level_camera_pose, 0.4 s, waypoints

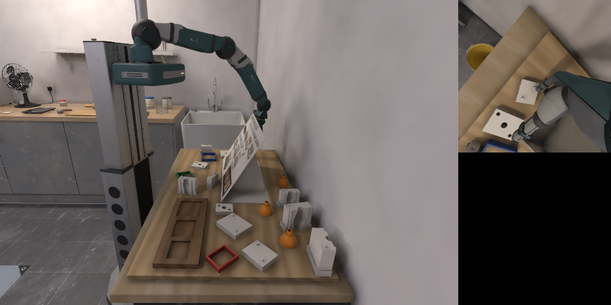R 107 443 1292, -76 65 -3, 64 75 -13, 70, tips 15 -12 123, 15 102 124, 6 44 74. Base. Camera 528, 1 36 93, 100 -2 0
R527611573424565497564575487070t500500500i500500500m500500500 B500500500

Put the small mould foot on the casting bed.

R524611578424564493564576490069i504496502m500500499
